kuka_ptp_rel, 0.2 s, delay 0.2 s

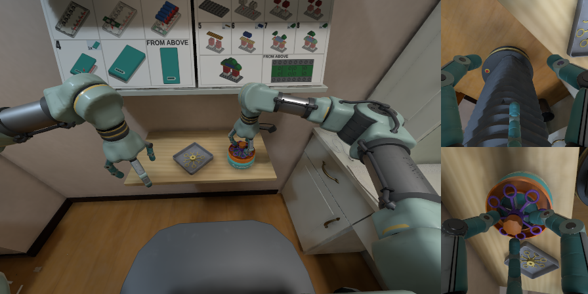R joints 91 29 -87 98 114 -108 -34, 559 -121 107, 21 0 -98, -71 69 -16, 47, tips 0 -31 147, 27 16 146, -27 16 147. L joints 96 52 -82 125 -122 122 11, 396 232 160, 0 0 -100, 94 -35 0, 99, tips 0 58 147, 50 -29 147, -50 -29 147. Torso joints 295. Base. Head -3 44. Camera 108 -3 534, 71 -4 -70, -5 -100 0

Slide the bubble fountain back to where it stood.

R: PTP_REL {A1 2.55, A2 1.41, A3 -0.33, A4 2.45, A5 2.87, A6 -0.93, A7 1.54}
R: GRIP(56.1)
R: SET_thumb({thumb_x 0.0, thumb_y -1.5, thumb_z 0.0})
R: SET_index({index_x 1.3, index_y 0.8, index_z 0.0})
R: SET_middle({middle_x -1.3, middle_y 0.8, middle_z 0.0})
L: GRIP(99.6)
